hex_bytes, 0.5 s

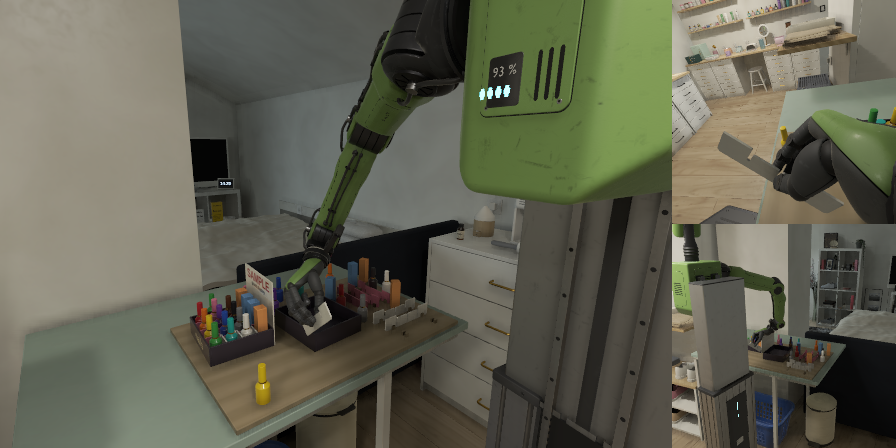R -46 360 700, 36 72 -59, -87 4 -48, 0, tips 14 39 124, 23 54 125, 6 54 125, -10 42 59. Base. Camera 1310, 0 22 98, 100 0 0

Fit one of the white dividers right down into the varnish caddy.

4C168B4FC7C14685EDFF2800800800800800800800800800800800800800800800
